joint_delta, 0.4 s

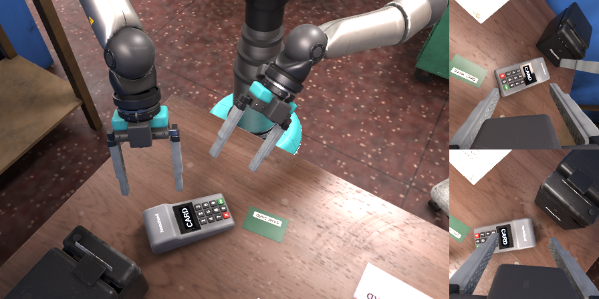R joints -46 133 18 96 103 -35 39, 500 -342 165, 40 -5 -92, -11 -99 0, 80. L joints 71 10 -82 90 -126 54 -96, 467 -187 153, 38 -59 -71, -12 -80 59, 80. Torso joints 180. Camera 845 -291 732, -56 12 -82, 21 98 0

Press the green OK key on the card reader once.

done
